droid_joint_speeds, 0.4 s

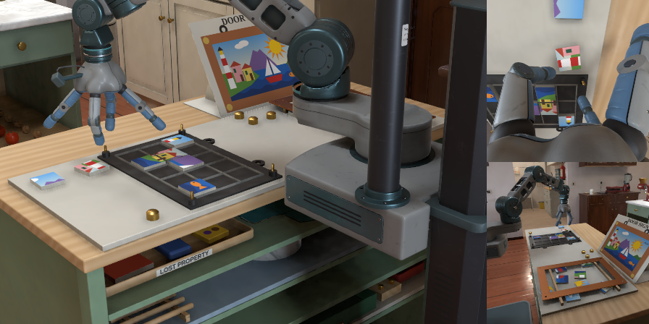R joints -9 -24 44 76 0 61 79, 619 288 895, 0 0 -100, 70 -71 0, 65, tips 0 -42 157, 124 0 138, 0 42 157, -124 0 138. Torso joints 589. Base. Camera -838 1086 1493, 72 -58 -38, -64 -77 -2

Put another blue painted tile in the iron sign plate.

[-0.01, -0.12, 0.25, -0.28, 0.04, 0.03, -1.51, 0.58, 0.000, 0.000, 0.000, 0.000, 0.000, 0.000, 0.000, 0.000, 0.000, 0.000, 0.000, 0.000, 0.000, 0.000, 0.000, 0.000]
